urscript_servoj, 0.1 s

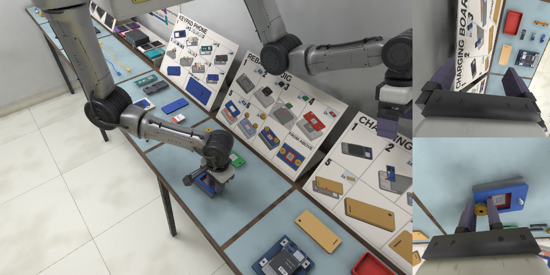R joints 2 2 -34 85 2 -86 118, 344 -49 50, 0 -1 -100, -99 -10 1, 25. L joints 31 6 -1 90 6 -99 0, 617 274 329, 38 0 -93, 0 -100 0, 94. Torso joints 597. Base. Camera 683 -358 747, -54 43 -73, 62 79 0
servoj([0.0323, 0.0300, -0.6010, 1.4839, 0.0392, -1.5017, 2.0662]) # right
rq_move(188) # right
servoj([0.5337, 0.1042, -0.0089, 1.5778, 0.1036, -1.7246, 0.0073]) # left
rq_move(0) # left
set_torso([0.597])
set_base([0.000, 0.000, 0.0000])

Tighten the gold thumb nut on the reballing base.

servoj([0.0306, 0.0271, -0.5968, 1.4837, 0.0358, -1.5019, 2.0754]) # right
rq_move(197) # right
set_base([0.000, 0.000, 0.0001])
